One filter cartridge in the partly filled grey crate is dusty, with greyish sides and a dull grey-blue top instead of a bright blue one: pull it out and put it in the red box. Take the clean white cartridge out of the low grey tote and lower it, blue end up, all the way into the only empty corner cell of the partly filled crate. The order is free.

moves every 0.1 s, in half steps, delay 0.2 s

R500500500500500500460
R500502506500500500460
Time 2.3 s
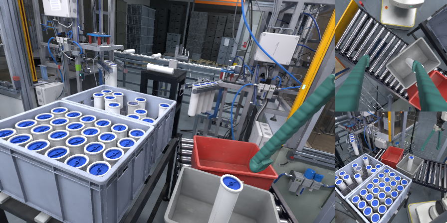C524 R581578317500600500456500590190e462461268

R498506513500500500460
R498510526
R497514537
R493520552
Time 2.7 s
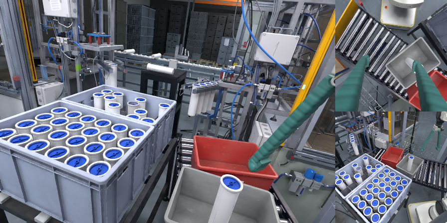C524 R581579319500600500456500590190e463461268

R491524566
R490528574502500499460
R489530581502500499460
R489528585503500501460
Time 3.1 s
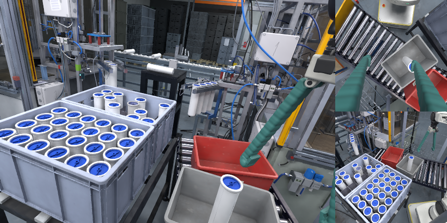C524 R579584331500600499456501590174e465462273

R487528588504500501460
R489532587504500501461
R489534585
R490540576
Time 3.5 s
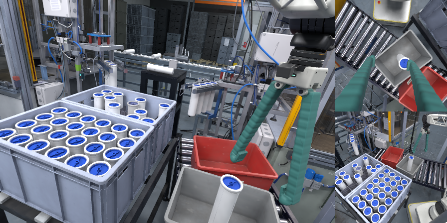C524 R576590349500600498456502590138e469464280

R490544564
R494544550
R497544537
R497534524
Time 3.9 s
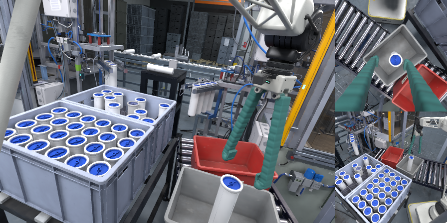C524 R574599365500600498456502590112e474467289

R497524518
R497514509
R499506504
hold
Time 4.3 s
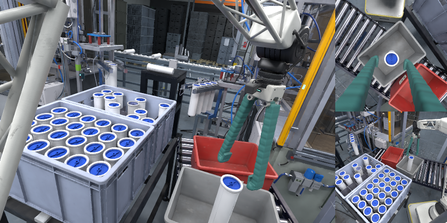C524 R574606370500600499456501590112e476469293

hold
R500500500
R500506500
R500512500
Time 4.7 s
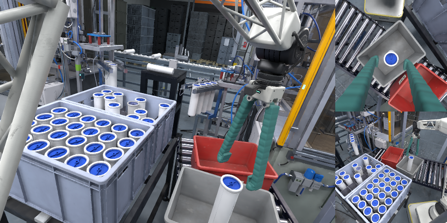C524 R574606370500600500456500590112e476469293

R498522501
R497530499
R497542499
R499548498
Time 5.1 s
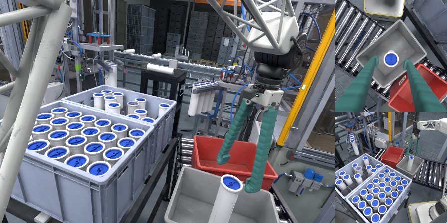C524 R574610371500600500456500590112e477469293

R500544500
R500536500
R500524500
R500514500
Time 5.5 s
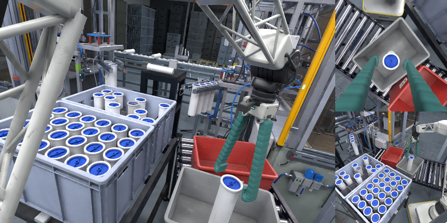C524 R573619370500600500456500590112e479470295

R499506498
hold
hold
hold
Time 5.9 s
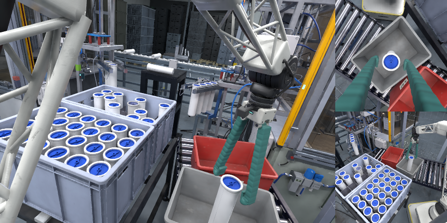C524 R573622370500600500456500590112e480470295

R501500502500500500460
R501500502500500500460
R500500500500500500460
hold
hold
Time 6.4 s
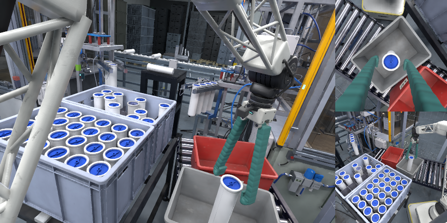C524 R573622370500600500456500590112e480470295

R500498500500500500460
R500498500500500500466
hold
hold
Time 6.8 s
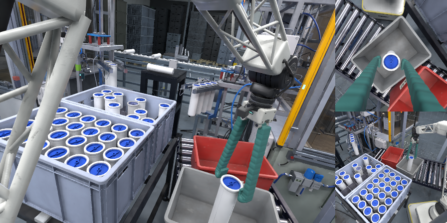C524 R573622370500600500456500590086e480470295

hold
hold
hold
hold
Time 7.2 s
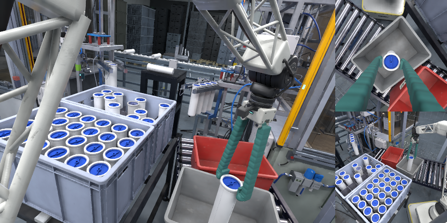C524 R573622370500600500456500590077e480470295

hold
R500496500
R500482500e500482500
R500464500e500464500
R500450500e500454500
R500448500e497456499
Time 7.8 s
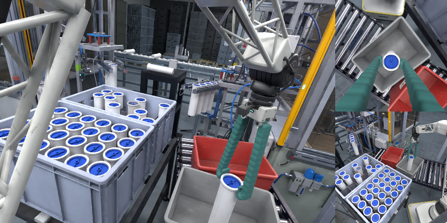C524 R573620370500600500456500590077e480469295

R500452500e497458499
R499464498e500460500
R499482498e503476501
hold
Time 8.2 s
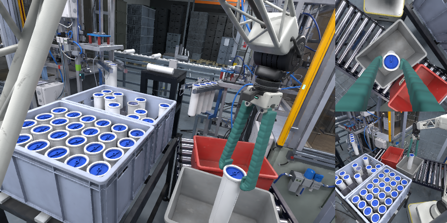C524 R574610370500600500456500590077e479460295

hold
hold
hold
R500486500
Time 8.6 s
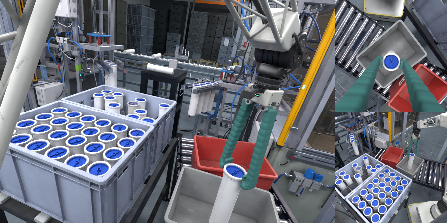C524 R573609370500600500456500590077e480457295

R498470501
R496450501
R495432504
R492412507
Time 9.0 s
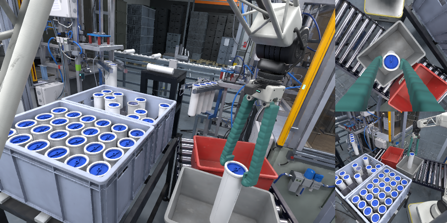C524 R573605370500600500456500590077e479456295

R486400509
R478396515
R467400523
R456408533
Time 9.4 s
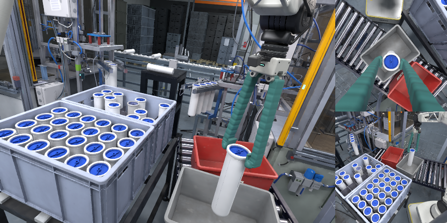C524 R571585372501600500456500590077e474454292

R445416540
R441420546
R437422547
R438422549
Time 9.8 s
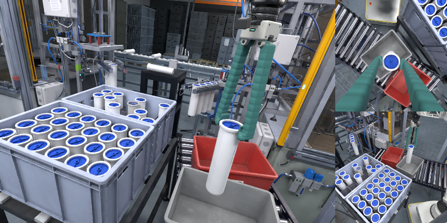C524 R561566380501600499456501590077e468452291

R438422551
R438422551
R436424549
R432432550
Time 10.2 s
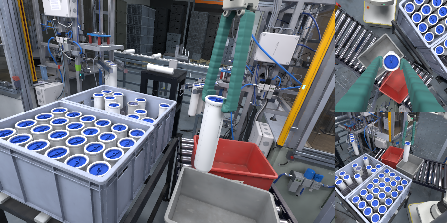C524 R547549390501600499456501590077e462452293

R429442555
R426454558
R424466559
R418476561503500503500
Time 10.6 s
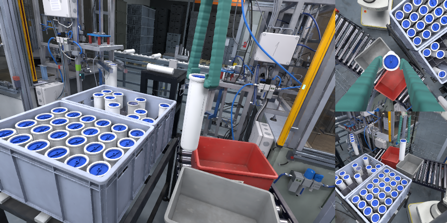C524 R532535401501600499456501590077e458452297

R413484563
R409490564
R407496564504500505500
R407498564
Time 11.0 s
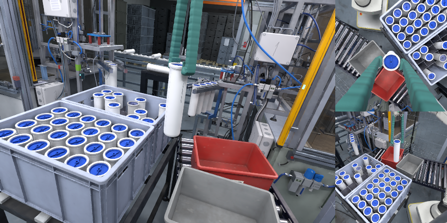C524 R513531415502600500456501590077e454453303

R409496564504500505500
R409498566
R412500567503500503500
R412502569
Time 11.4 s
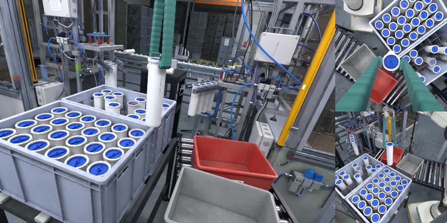C524 R493530428500600501456500590077e449454309

R410504568506500505500
R407504566
R407500564506500505500
R408502568
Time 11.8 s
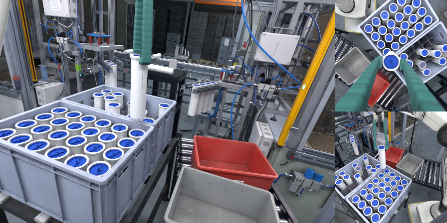C524 R474531443500600502456498590077e444457318

R411502565504498505500
R412500567506498505500
R413498565506500505500
R411498563506500505500
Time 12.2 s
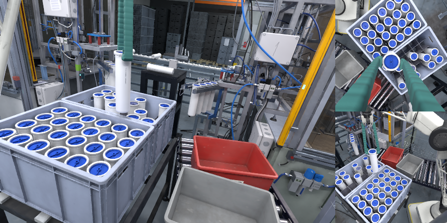C524 R454532457499600504456496590077e439460328

R411500563504500505500
R408498562504500505500
R408502562506500505500
R409500564
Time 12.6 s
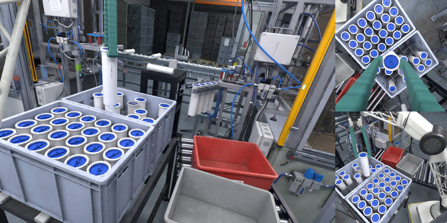C524 R434531471497600507456493590077e432466340

R411498563506500505500
R412502567
R415500564503500503500
R425502557503500503500
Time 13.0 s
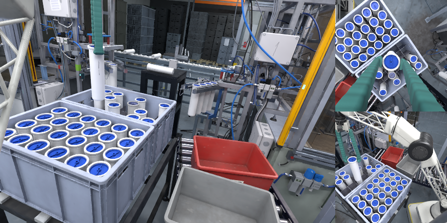C524 R414532484496599510457490589077e424474353

R440500542503500503500
R458498528
R473498521
R486498510
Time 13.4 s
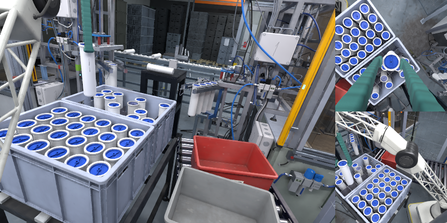C524 R399532495495599512457487589077e416487369

hold
R501496497503500501500
hold
hold
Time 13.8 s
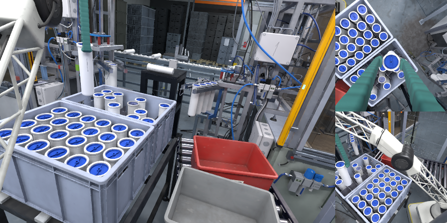C524 R397533498494599512457487589077e414492374

R496504501
R492510500498500501500
R489518504497500499500
R485528507497500499500
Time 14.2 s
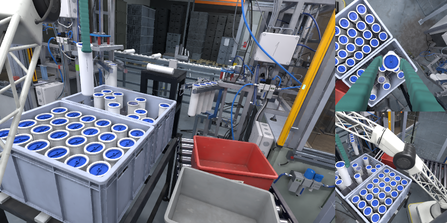C524 R396533498494599512457486589077e415489372

R479538506495500497500
R475546506495500497500
R471550509493500498500
R471546509496500499500
